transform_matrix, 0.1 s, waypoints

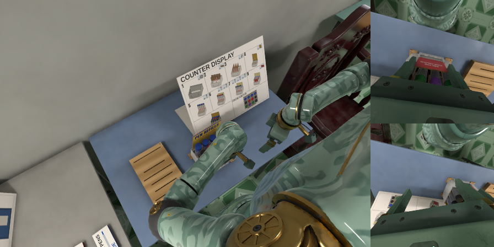R 252 -127 160, 13 7 -99, -43 90 0, 110. L 285 45 88, -1 -2 -100, 0 100 -2, 79. Base. Camera 103 323 893, 43 -27 -86, -56 -83 -2
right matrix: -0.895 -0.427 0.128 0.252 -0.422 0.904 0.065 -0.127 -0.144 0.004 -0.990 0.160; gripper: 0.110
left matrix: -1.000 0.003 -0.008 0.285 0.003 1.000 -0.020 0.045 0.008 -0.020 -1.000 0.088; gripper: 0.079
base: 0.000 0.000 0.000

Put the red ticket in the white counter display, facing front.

right matrix: -0.892 -0.435 0.124 0.252 -0.430 0.901 0.064 -0.127 -0.139 0.004 -0.990 0.160
left matrix: -1.000 0.002 -0.007 0.285 0.002 1.000 -0.018 0.041 0.007 -0.018 -1.000 0.080; gripper: 0.069
